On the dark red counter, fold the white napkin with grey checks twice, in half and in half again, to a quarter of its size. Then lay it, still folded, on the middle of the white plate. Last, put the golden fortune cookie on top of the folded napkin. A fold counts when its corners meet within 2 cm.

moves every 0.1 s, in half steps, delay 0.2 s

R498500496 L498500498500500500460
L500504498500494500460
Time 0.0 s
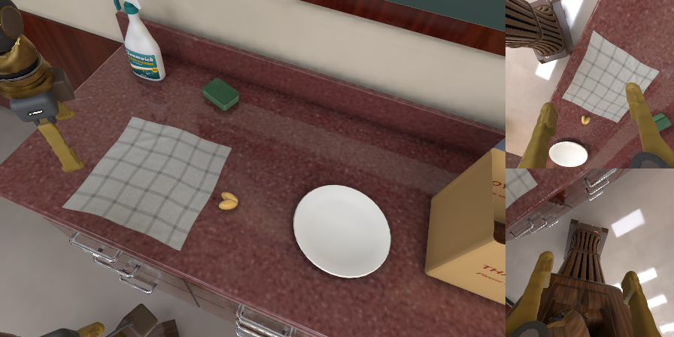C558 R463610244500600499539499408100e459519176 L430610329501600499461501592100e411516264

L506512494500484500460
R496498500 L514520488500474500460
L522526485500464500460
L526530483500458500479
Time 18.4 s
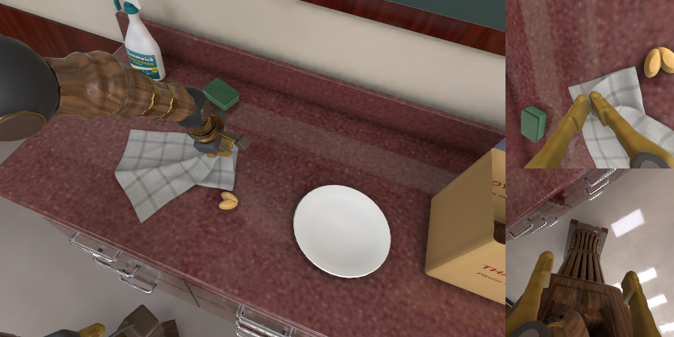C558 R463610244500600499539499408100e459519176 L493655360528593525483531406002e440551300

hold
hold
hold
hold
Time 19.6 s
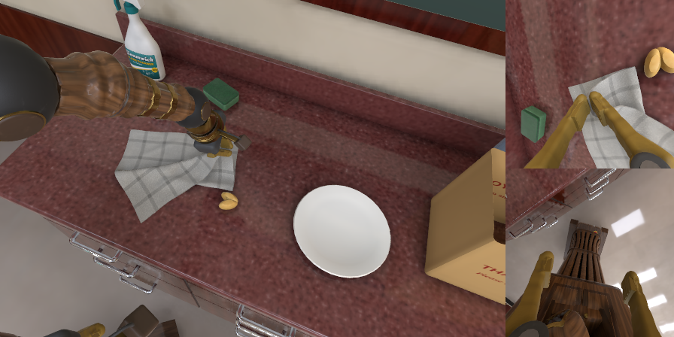C558 R463610244500600499539499408100e459519176 L493655360528593525483531406002e440551300

L500516518500496496500
L509532536502492494500
L513548554504488492500
L516552558504488490500
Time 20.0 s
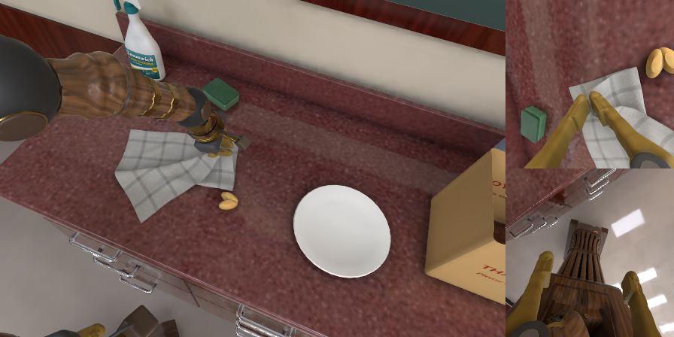C558 R463610244500600499539499408100e459519176 L494656361528593526484531406002e441551300

L512550556504488490500
L509544548504490490500
L503528532504492492500
L498512516
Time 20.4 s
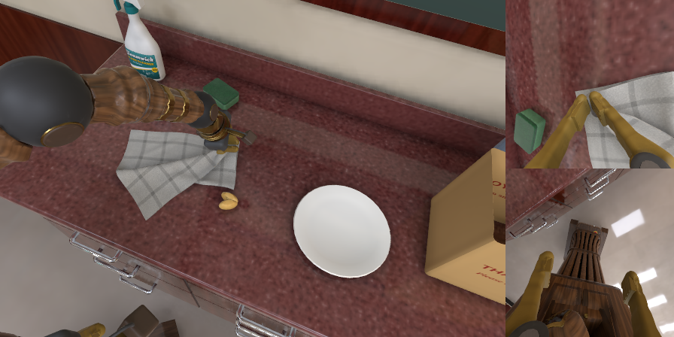C558 R463610244500600499539499408100e459519176 L497665371530591529492532406002e443562307

hold
hold
hold
hold
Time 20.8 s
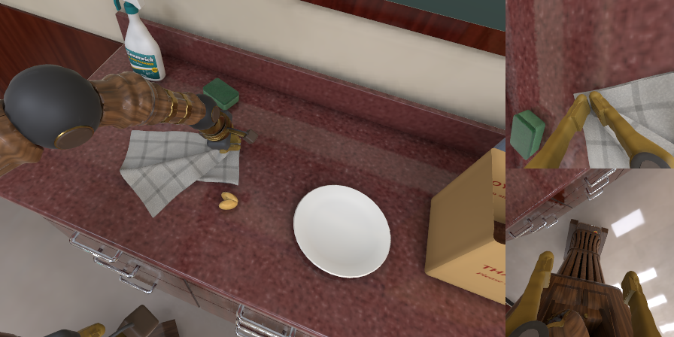C558 R463610244500600499539499408100e459519176 L499668374532590531495534406002e443567310

hold
L494496500
L496496500
hold
hold
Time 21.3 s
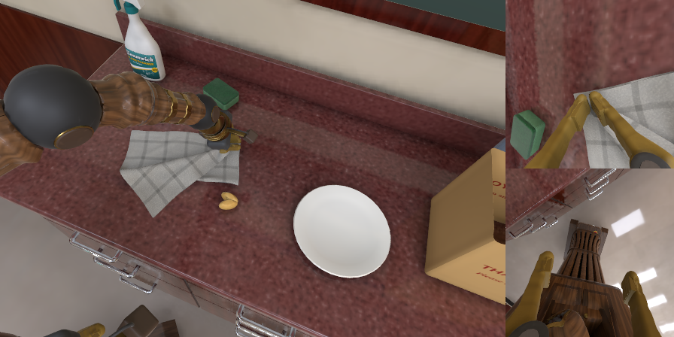C558 R463610244500600499539499408100e459519176 L499668374532590531495534406002e443567310

hold
hold
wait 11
L492496508500498500534
L493496518
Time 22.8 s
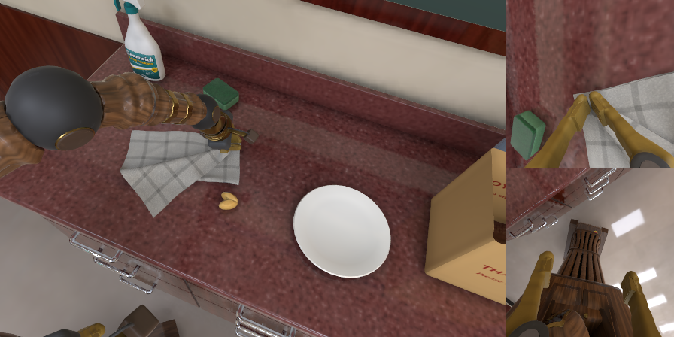C558 R463610244500600499539499408100e459519176 L499668374532590531495534406002e443567309

L493498534
L493498544500500498500
L493498552
L493494552
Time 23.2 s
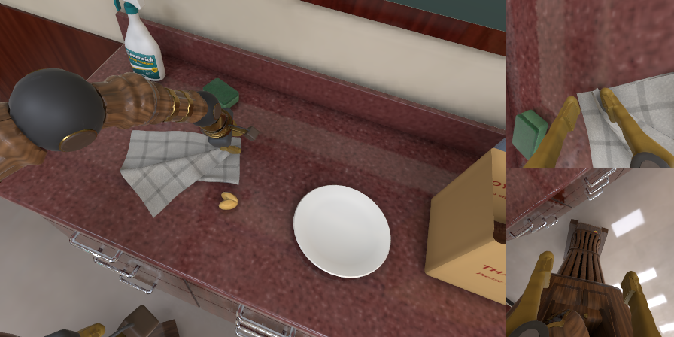C558 R463610244500600499539499408100e459519176 L499668378531590531495534406036e443571311

L493484548
L493470540
L493444526
L492426514
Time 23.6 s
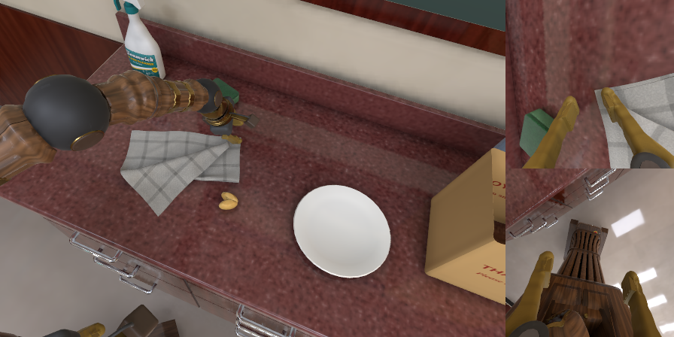C558 R463610244500600499539499408100e459519176 L499667387532590530495533406036e441576316

L492418506
L492426502
L492452500
L492474498
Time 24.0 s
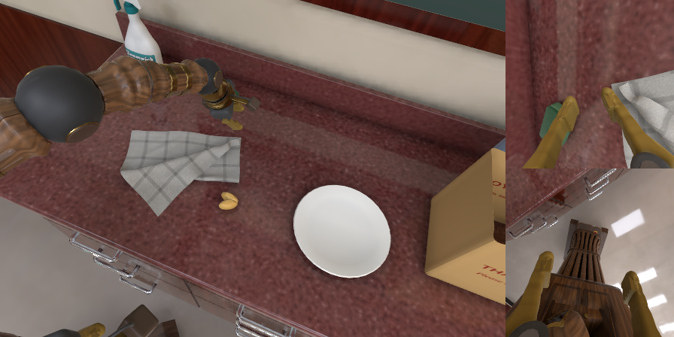C558 R463610244500600499539499408100e459519176 L500656390532590530495534406036e440570315

hold
hold
hold
L477498477498500502490
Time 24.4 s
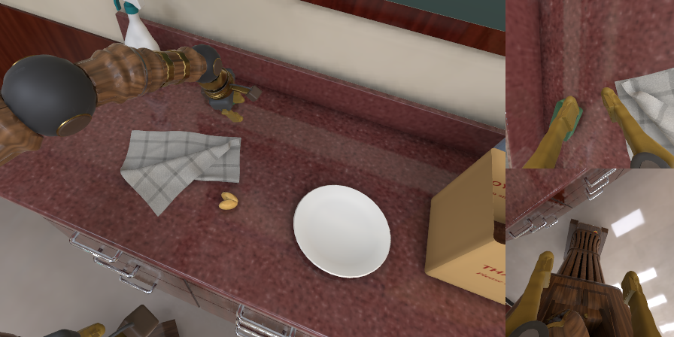C558 R463610244500600499539499408100e459519176 L500651390532590530495534406036e439568315

L463500455494498506500
L444502432490496508500
L432502416488494510500
L425504406486494512500
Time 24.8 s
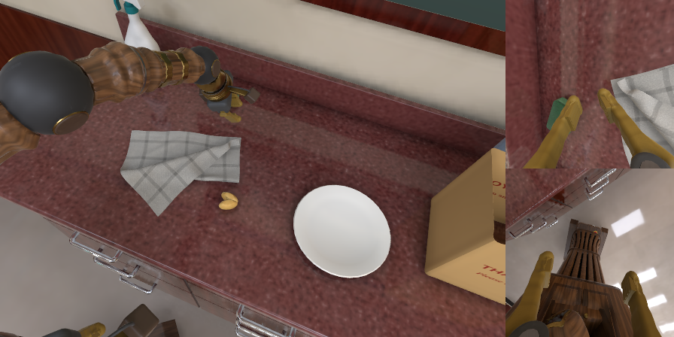C558 R463610244500600499539499408100e459519176 L498652387531591529495532406026e439565313

L421504402484494514500
L421506398482496516500
L419506398482496516500
L419506398482494516500
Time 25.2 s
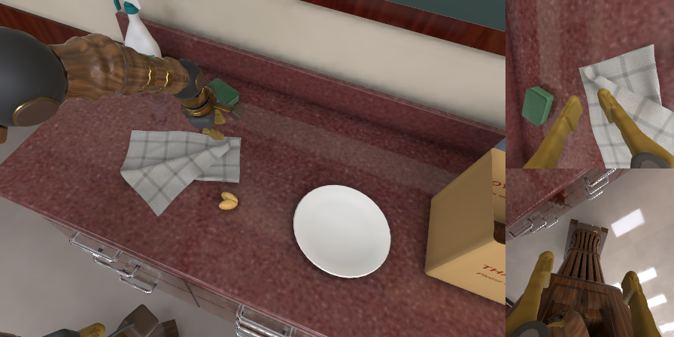C558 R463610244500600499539499408100e459519176 L485653370523595522496524403026e438551304

L419506398482494514500
L419506396482494514500
L419506396482494514500
L419504396482494516500
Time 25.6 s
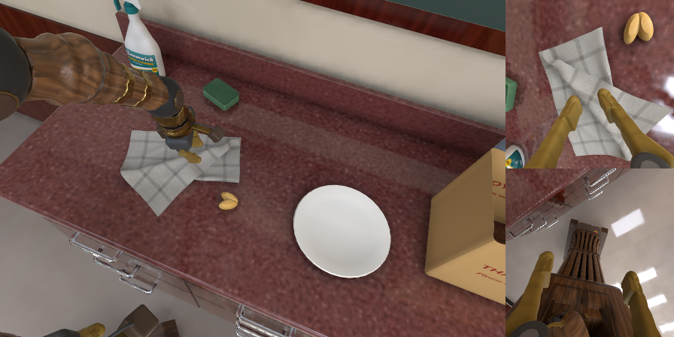C558 R463610244500600499539499408100e459519176 L472654353514598514497514401026e436542297

L421508400484494516500
L429522410486494514500
L442540428488496510500
L461554453
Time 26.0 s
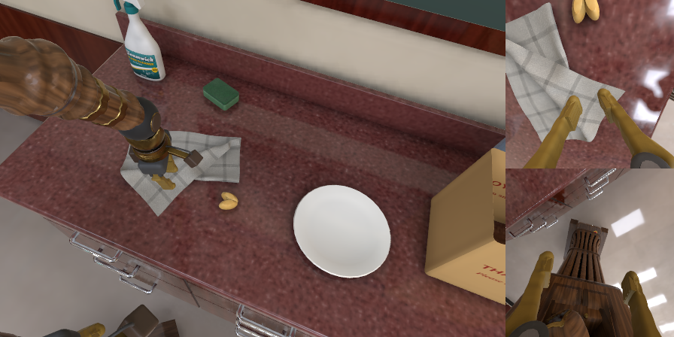C558 R463610244500600499539499408100e459519176 L459655335504600505499505400026e434537290

L479556479494498504500
L490540492
hold
hold
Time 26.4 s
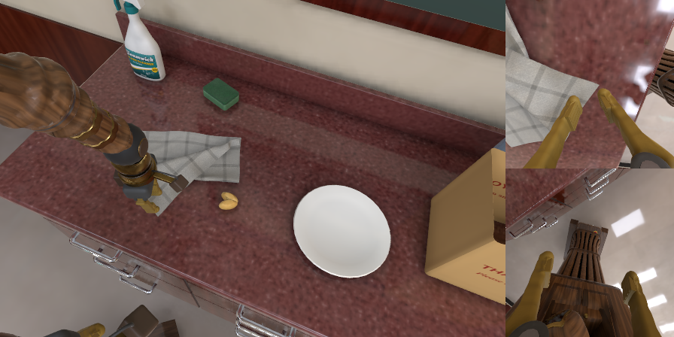C558 R463610244500600499539499408100e459519176 L453664328500600500501500400026e436541294

L496500500
hold
L498502500
L498516502500492500500
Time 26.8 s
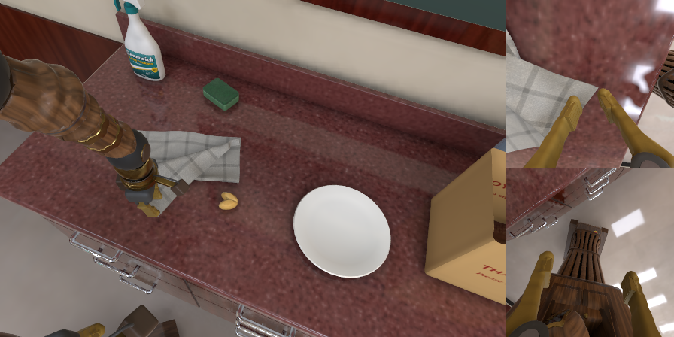C558 R463610244500600499539499408100e459519176 L453665327500600500501500400026e436542295

L500532502500484500500
L502540504500480498500
L502536502500482498500
L500522502500488498500
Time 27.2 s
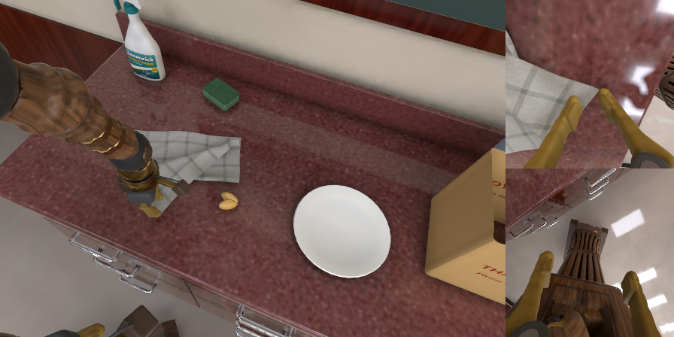C558 R463610244500600499539499408100e459519176 L454668328500600500505500400026e438544296

hold
L496506500500498500500
hold
hold
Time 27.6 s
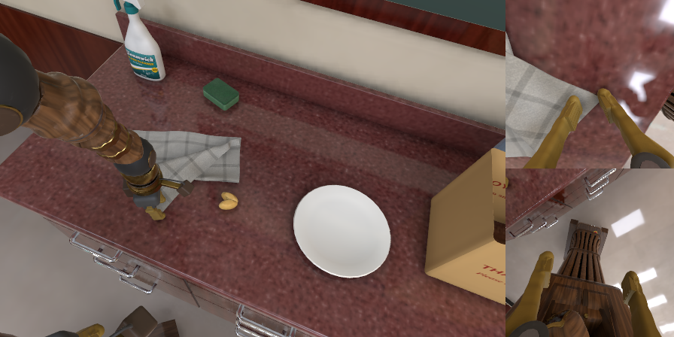C558 R463610244500600499539499408100e459519176 L454672328500600500513500401025e439547298

L496506500500500500490
L496506500500500500490
L496506500500500500490
L494504498500500500492
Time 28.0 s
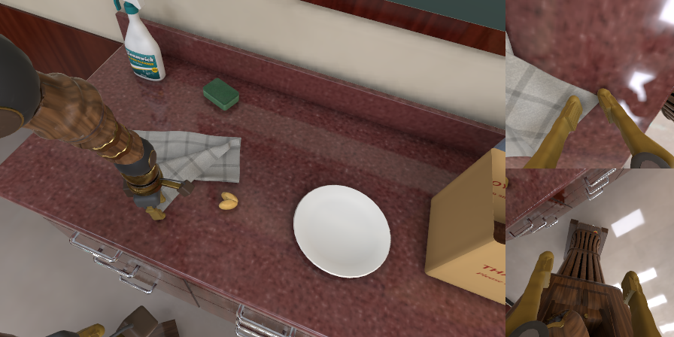C558 R463610244500600499539499408100e459519176 L454672328500600500513500401025e439547297

L494504498500500500492
hold
L494502498500498498495
L494504498
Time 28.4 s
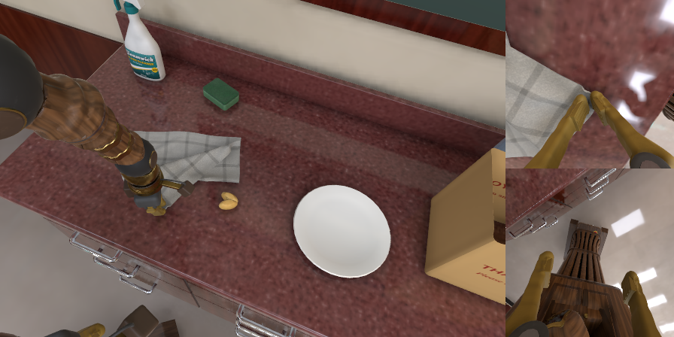C558 R463610244500600499539499408100e459519176 L454672328500600500513500401005e439547297

hold
L496504500
hold
hold
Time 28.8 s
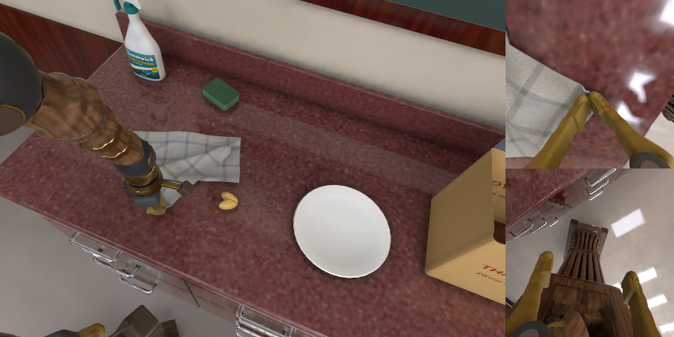C558 R463610244500600499539499408100e459519176 L454673328501600500514500401000e439547298

L496506500
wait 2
L496488502500500500532
L494476508
L494464512
L492462510
